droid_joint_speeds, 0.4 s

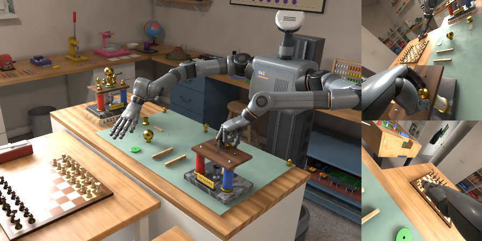R joints 60 61 -55 76 74 -53 13, 735 -319 121, 0 0 -100, 97 25 0, 29, tips 59 103 74, 33 143 96, 6 153 101, -22 144 97. L joints 78 76 -77 123 76 -46 30, 564 104 174, 1 -1 -100, -75 66 -2, 31, tips 17 -23 123, 26 -70 125, 6 -70 124, -13 -40 67. Torso joints 564. Base. Camera 1521 832 799, -63 -66 -40, -73 68 2

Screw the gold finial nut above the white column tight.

[0.00, 0.00, 0.00, 0.00, 0.00, 0.00, 0.00, 0.71, 0.000, 0.000, 0.000, 0.000, 0.000, 0.000, 0.000, 0.000, 0.000, 0.000, 0.000, 0.000, -0.04, -0.34, 0.01, 0.14, -0.96, -1.18, 2.14, 0.68, 0.000, 0.000, 0.000, 0.000, 0.000, 0.000, 0.000, 0.000, 0.000, 0.000, 0.000, 0.000, 0.000, 0.000, 0.000, 0.000]
